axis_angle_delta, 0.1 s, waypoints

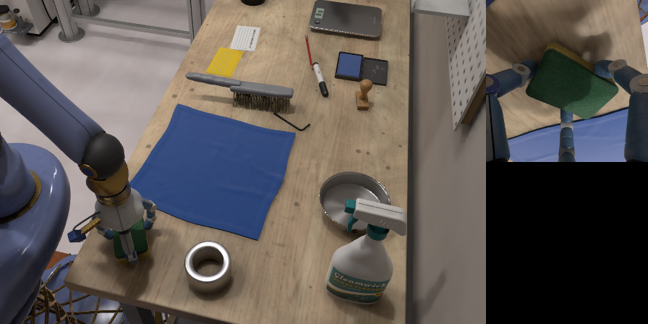R 8 -331 927, 0 0 -100, 86 51 0, 73, tips 0 -46 147, 38 22 147, -38 21 147. Camera -402 -661 1723, 63 15 -76, 24 -97 1

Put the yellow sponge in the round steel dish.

gripper: 5.3; thumb: 0.0 0.6 0.0; index: -0.6 -0.3 -0.1; middle: 0.6 -0.3 -0.1
